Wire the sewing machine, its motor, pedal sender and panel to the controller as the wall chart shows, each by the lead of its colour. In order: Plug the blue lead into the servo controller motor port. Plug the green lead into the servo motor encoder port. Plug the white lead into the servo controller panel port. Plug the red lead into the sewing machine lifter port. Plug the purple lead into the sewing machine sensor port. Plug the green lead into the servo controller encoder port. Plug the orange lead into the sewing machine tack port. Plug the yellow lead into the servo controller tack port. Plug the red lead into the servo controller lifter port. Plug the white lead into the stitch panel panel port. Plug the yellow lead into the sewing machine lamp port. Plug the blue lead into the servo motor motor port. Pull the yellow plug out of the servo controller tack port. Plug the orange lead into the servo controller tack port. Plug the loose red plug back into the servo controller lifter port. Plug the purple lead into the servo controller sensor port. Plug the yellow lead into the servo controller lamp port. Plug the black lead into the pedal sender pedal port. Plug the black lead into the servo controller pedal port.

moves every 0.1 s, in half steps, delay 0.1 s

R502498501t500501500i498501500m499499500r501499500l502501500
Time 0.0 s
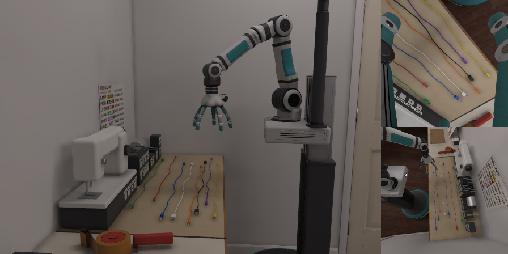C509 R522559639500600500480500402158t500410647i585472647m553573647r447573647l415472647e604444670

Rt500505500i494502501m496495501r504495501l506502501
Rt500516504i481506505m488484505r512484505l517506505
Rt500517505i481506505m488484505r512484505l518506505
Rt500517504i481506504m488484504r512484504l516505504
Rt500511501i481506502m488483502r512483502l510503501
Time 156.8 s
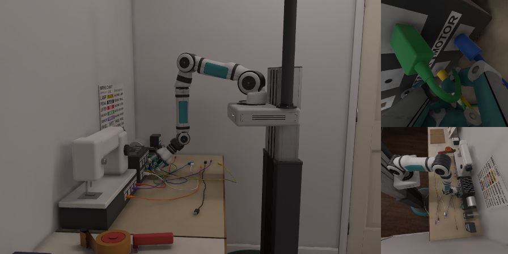C509 R442630697428568487565559452022t500525613i506499632m485481580r495507633l473489646e495486702

Rl489489503
Rl491495503
Rl494502503
Rl496508503
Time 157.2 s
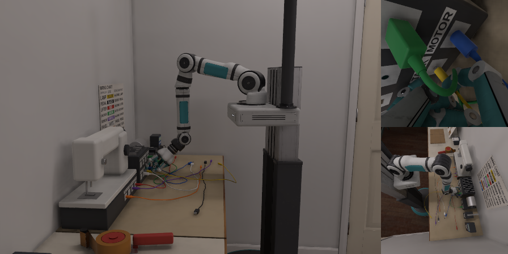C509 R443630697428568487565559452022t500524613i507500632m485481581r496508633l470486648e495486703

Rl498512501
R490494502l504512498
R483492503l506504497
R476490505l505496498
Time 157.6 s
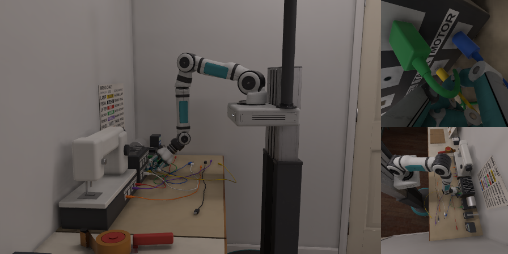C509 R442629697428568487565559452023t500525613i507500632m485481580r497509632l469498648e495486702

R480492504l502493499
R489490506l500487500
R490490507l496485502
R494496504l491483504
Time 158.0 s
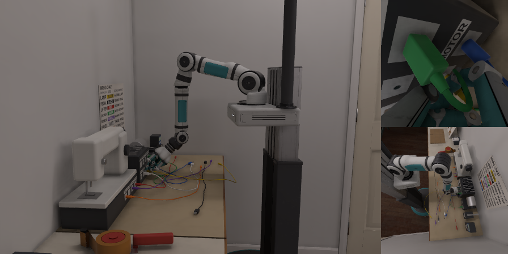C509 R439628698428568487565559452023t500524613i507500632m485481581r496509633l476500643e495484702

R493502501l486482506
R492500503l486482505
R490496507l486482505
R488494503l487482505
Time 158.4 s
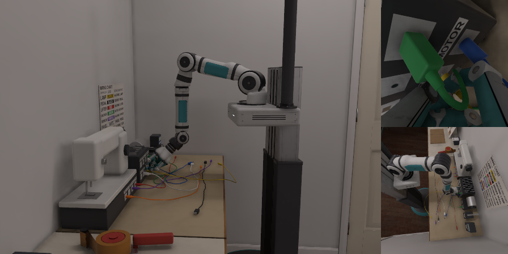C509 R440629698428568486565559452023t500525613i507500632m485481581r496508633l474497644e495485702

R487492499
Rl489482504
R490494502
R500498504
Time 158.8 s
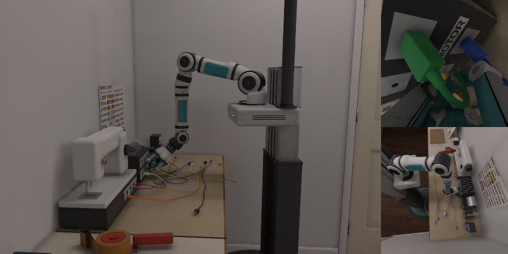C509 R440629697428568486565559452023t500524614i507500632m485481580r496508633l475496644e495485702

R509500504l489482505
R511500500l491483504
R509500500r502500499l495485503
R506498501l498489503
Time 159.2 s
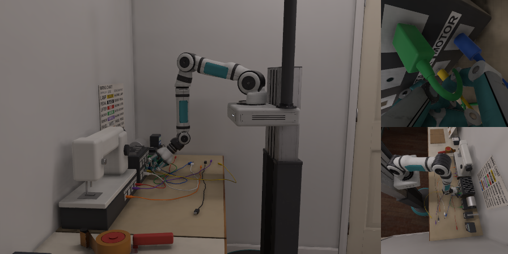C509 R442629697428568487565559452022t500524613i507500632m485481581r496508633l471486646e495485702

Rl501495503
Rl503502502
Rl504508500
R497498503l504512497
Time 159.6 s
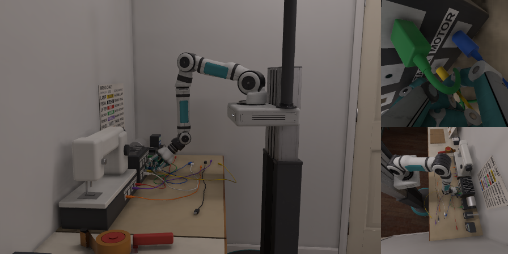C509 R443629697428568487564559452023t500524614i507500632m485481580r496509633l473488649e495485703

R493496501l503511496
R489492500l500502498
R484492502l498496500
R486494502l497494501
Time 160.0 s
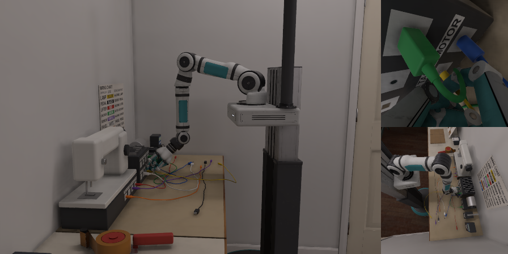C509 R440628698428568487564559451022t500524613i507500632m485482581r497509633l476496645e495485702

R486494502l496493502
R484494506l493487504
R485490509l489482505
R485490509l486482506
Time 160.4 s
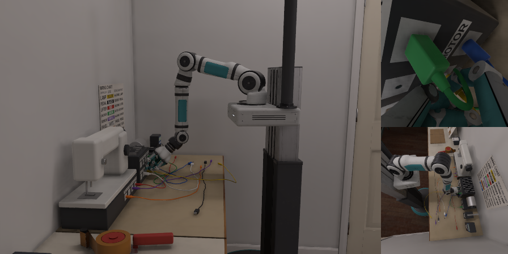C509 R439628698428568487565559452023t500524614i507500632m485481581r497509633l477499644e495484702

R488494503
R487502501
R488502503
R486498507
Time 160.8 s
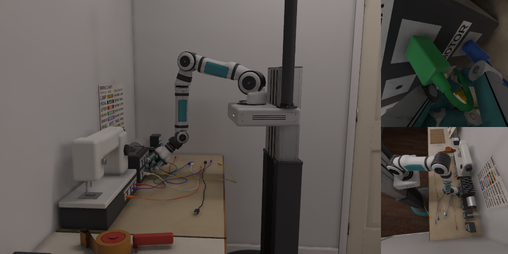C509 R440628698428568486565559452022t500524613i507500632m485482581r497509633l476498644e495484702

R484496502l486482505
R484494497
R485494500
R488496503l487482505
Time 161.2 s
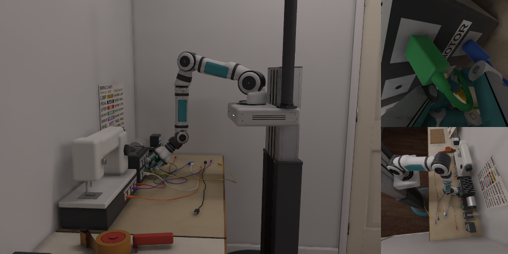C509 R439628698428568486565559452023t500524613i507500632m485481581r497509633l477499643e495484702

R498498504
R510500502
R515500500l488482505
R513500499l491483504
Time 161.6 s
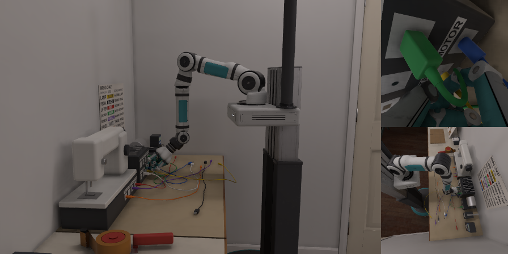C509 R441629698428568487565559452022t500524614i507500632m485481581r497509633l472492645e495484702

R509500500l496486503
R502498501l500492503
Rl504499502
Rl506506501
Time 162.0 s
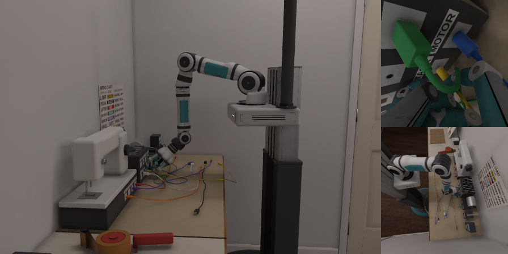C509 R443629697428568487565559452023t500524613i507500632m485482581r497509633l471485648e495485703

Rl507511499
R493496501l506514497
R488492501l501506497
R486492502l497498499
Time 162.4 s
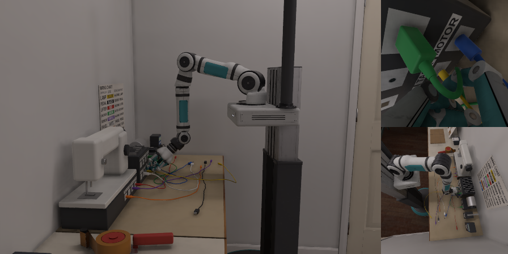C509 R441628698428568487564559451022t500524614i507500632m485481581r497509633l478498646e495484702

R486494502l495494501
R484496502l495493502
R481494503l490486504
R482490505l487482506
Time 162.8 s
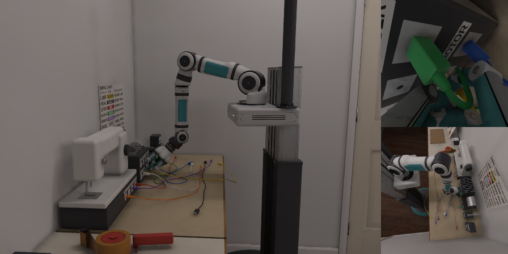C509 R439628698428568487565559452022t500524613i507500632m485482581r497509633l479500643e495484702

R485488509
R485496504l487482506
R486504498l486482506
R486504502l487482506
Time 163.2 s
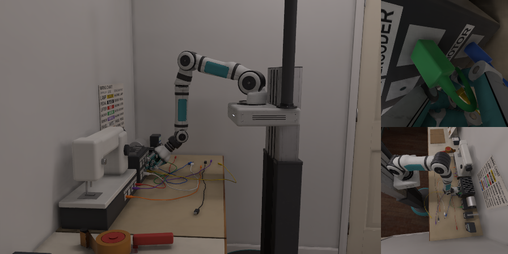C509 R439627698428568486565559452023t500524614i507500632m485481581r497509633l479500642e495484702

R486500507l487482506
R484496502l487482506
R485494495l487482506
R486496498l487482506
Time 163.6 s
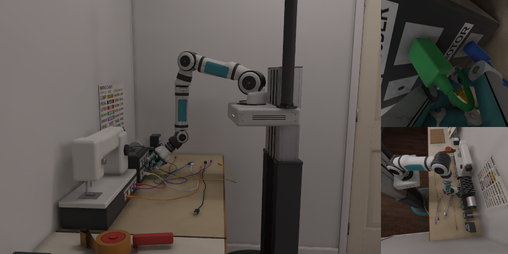C509 R439627698428568486565559452022t500524613i507500632m485482581r497509633l479499641e495484701

R488498503l487482506
R498500504
R509504500l487482506
R514502498l487482506
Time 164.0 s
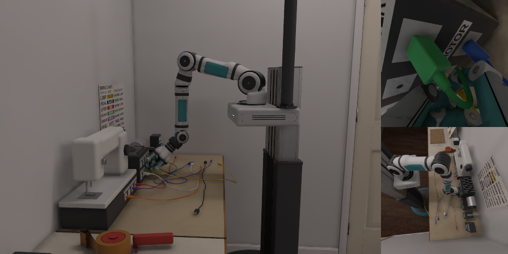C509 R440628698428568487565559452022t500524614i507500632m485482581r497509633l477494643e495484702

R514500498l488482505
R510498498l489485504
Rl492491504
Rl494500504
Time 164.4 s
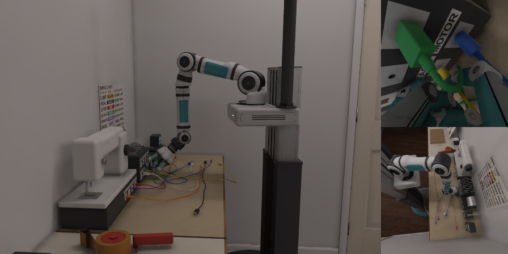C509 R443629697428568487565559452022t500524613i507500632m485482581r497509633l472484646e495484702

Rl497507503
Rl497513503
R504496500l500514500
R511494500l503510498
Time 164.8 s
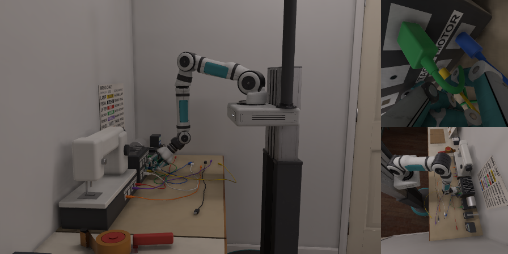C509 R442628697428568487564559452022t500524614i507500632m485482581r497509633l469494649e495484702

R511494500l504498498
Rl503493498
Rl501492499
hold
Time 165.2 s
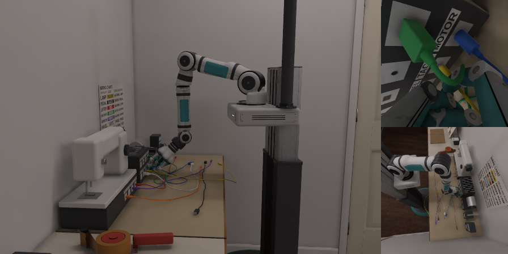C509 R443628697428568487564559451022t500524613i507500632m485482581r497509633l473493647e495484702

hold
hold
R503500499
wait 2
R503498499
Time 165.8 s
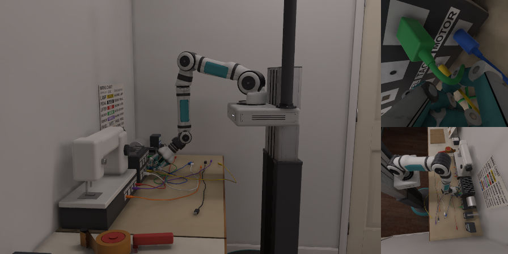C509 R444628697428568487564559451022t500524614i507500632m485481581r497509633l473492647e495484702

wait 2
Ri503497505r496502505
Ri514493509r489511509
Ri515494509r489512508
Ri516494508r489513508
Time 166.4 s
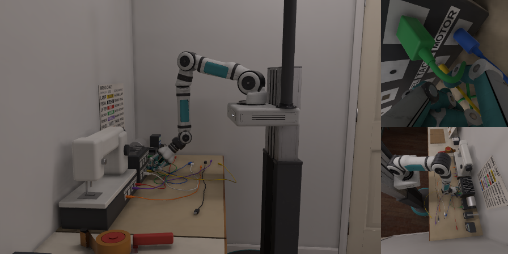C509 R444628697428568487564559451027t500524613i513496638m485482581r491514639l473492647e495484702

Ri516495506r489514506
Ri515495505r491511505
Ri512496503
hold
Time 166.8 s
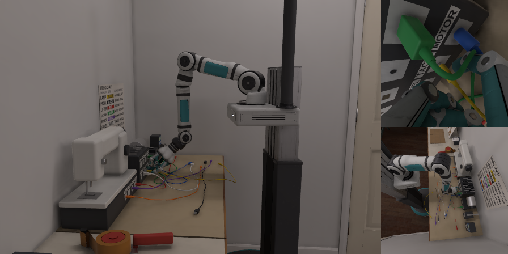C509 R444628697428568487564559452041t500524614i529491645m485482581r478530646l473492647e495484702

Rr499502500
Rr500501500
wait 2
R501502503501506498500m503501509
R505508502500514496500
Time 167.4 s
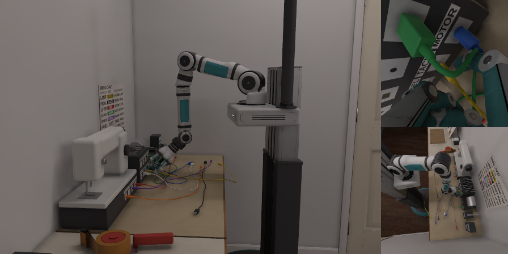C509 R444628696428568487564559451042t500524613i531491645m485482581r477531647l473492647e495484702

R506512501501522494500
R507516499501526494500
R504514500499526493500
R502512501499524493500
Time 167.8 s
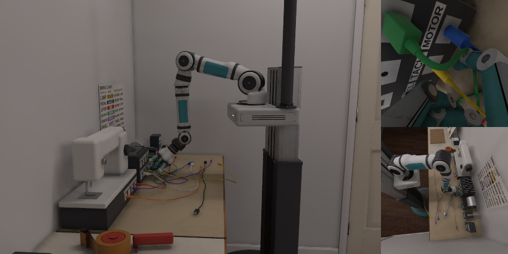C509 R445631697430571499558557442042t500524614i531487645m485482580r478531647l473492647e492484695

R500510500500518496500m502501509
R497508501499514497500m502501509
hold
hold
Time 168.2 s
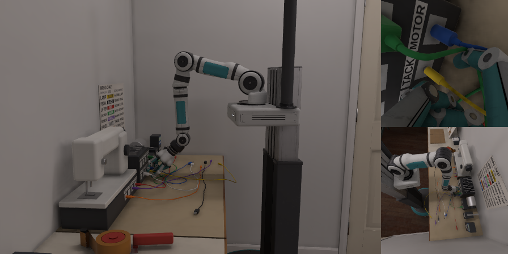C509 R445632697433574507553555436042t500524613i533487646m485482581r478532647l473492647e491485692

hold
Ri496504501r502495501
hold
Ri491506496r505490496
Ri491505496r505490497
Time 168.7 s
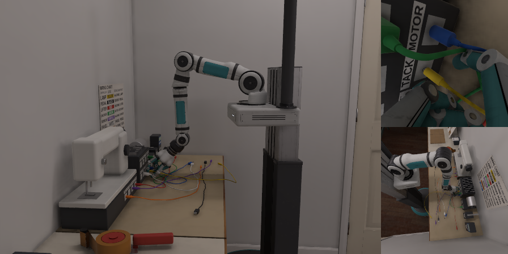C509 R445632697433574507553555435041t500524614i530488646m485482580r480531648l473492647e491485691

Ri491505495r505490496
Ri491504495r505490496
Ri491504495r505491495
Ri491504494r506492495
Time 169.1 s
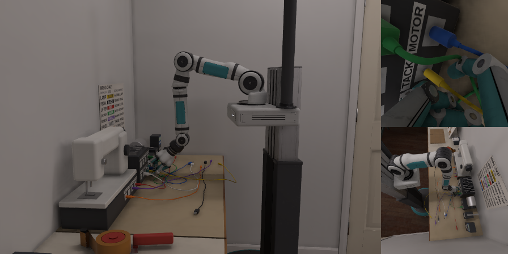C509 R444633697433574507553555435032t500524613i517493640m485482581r486519643l473492647e491485691

Ri492504494r506492495
Ri492504494r506492495
Ri492504493r505492494
Ri492504493r505493494
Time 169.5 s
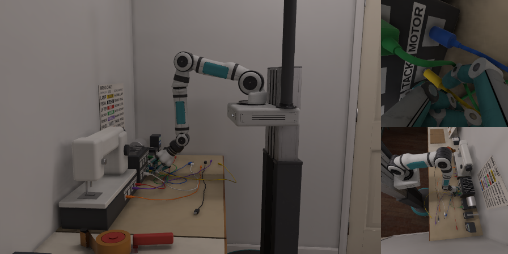C509 R444633697433574507553555435024t500524613i508497633m485482580r493510637l473492647e491485691

Ri493504493r505493493
Ri493505493
Rm503501512r506494494
R502498501
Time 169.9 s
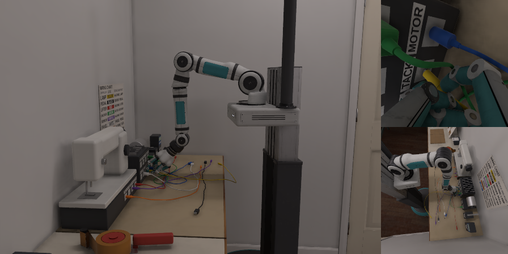C509 R444633697433574507553555435023t500524613i506497632m485482581r493508635l473492647e491485691

R498498504
R498498505
R496496505
hold
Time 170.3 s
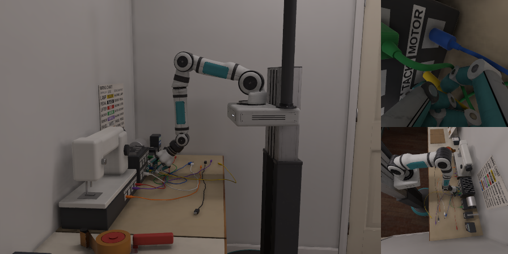C509 R444633698433574507553554435023t500524613i506497632m485482581r494509635l473492647e491485692

hold
hold
R491498500500488504500
R484498502500474509500
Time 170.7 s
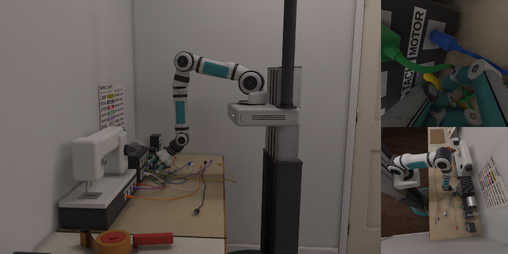C509 R444632698433574507553554435023t500524613i506498632m485482581r494509635l473492647e491485692

R480496504500468509500
R480496504500468509500
R479494504499474508500
R476492505499484508500
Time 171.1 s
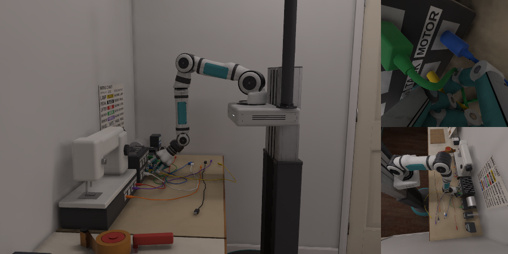C509 R442632698429570494562557447023t500525612i508501631m485482581r496509634l473492647e493487699

R476490505499492506500
R478490505
R479496504
R479500502
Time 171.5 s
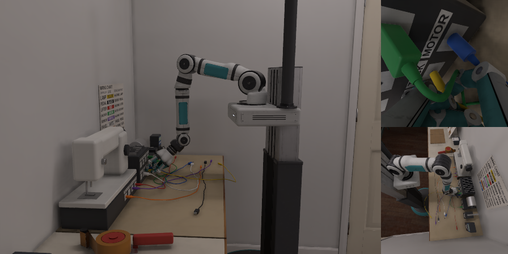C509 R442632698428569488564559451024t500525612i508504630m485482581r496511634l473492647e494487702

hold
R483496503
R490496502
R498498499
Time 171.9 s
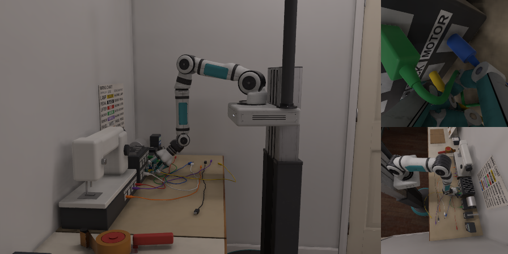C509 R441632698428569488564559451024t500525612i508504630m485482581r496511634l473492646e494488702

R503498499
R503498499500498500500
R502498501
R502498501
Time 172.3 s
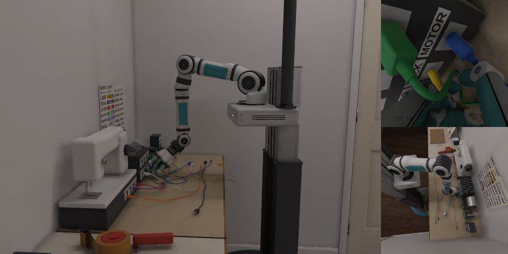C509 R442632698428568488564559451022t500524614i507502631m485482581r496509634l473492646e494488702

Ri492501494r504494495
hold
R500498500
R493498501
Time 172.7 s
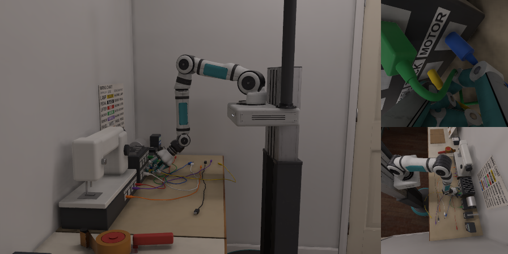C509 R442632698428569488565559452022t500524613i507502631m485482582r496509634l473492646e494488702

R487498501
R479498502
R474496504
R476492505
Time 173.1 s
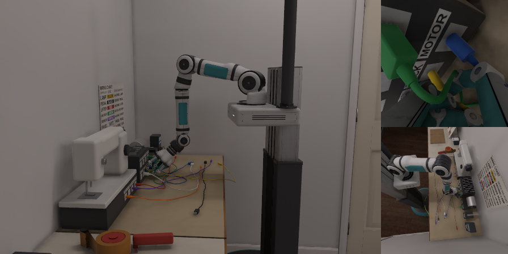C509 R441633698429569488565559451023t500525613i507503630m485482581r496509634l473492646e494488702

R478490505l499498501
R479496504l498495501
R479500502l497493502
R479500504l496490503
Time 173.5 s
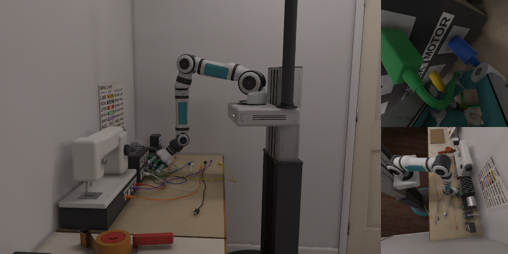C509 R441632698429569488565558451024t500525612i507504630m485482581r497511634l474493646e494488702

R479500508l495489503
R479498504
R477496498l499498501
R478496501l498496501
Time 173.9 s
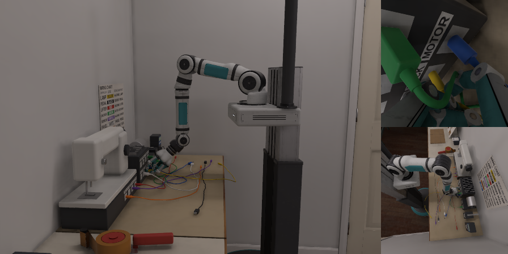C509 R441632698429569488565559452023t500525613i507504630m485482581r496510634l474493646e494488702

R479498504l496495502
R488500503l494493502
R497502501l493491503
R504504500l492490503
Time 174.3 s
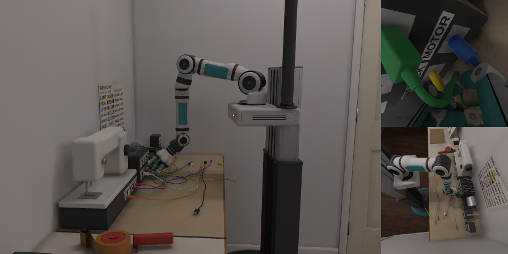C509 R441632698428569488565559452023t500525612i507504630m485482581r496510634l474493646e494488702

R506502501
R506502501
hold
hold
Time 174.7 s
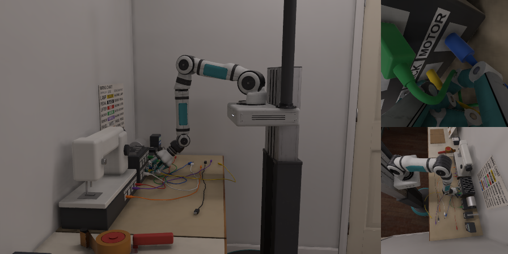C509 R442633698428569488565559452022t500524614i506501631m485482582r495508634l472489647e494488703

hold
R504498500i496501497m501500503r503497497l501502500
R507498499
R510498498i496502496m501500503
R512500499m501500503
